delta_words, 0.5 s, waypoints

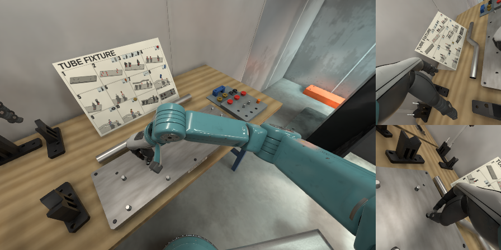R -141 423 233, 0 100 0, -94 0 35, 1, tips 16 34 124, 17 56 125, 7 45 63. L -407 238 175, 0 100 0, 0 0 -100, 96, tips 15 12 123, 21 -106 124, 4 -106 125. Base. Camera 1337, 0 75 67, 100 0 0

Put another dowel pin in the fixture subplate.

R down 22 close 1t501510497i502490496m500500500 B500500500
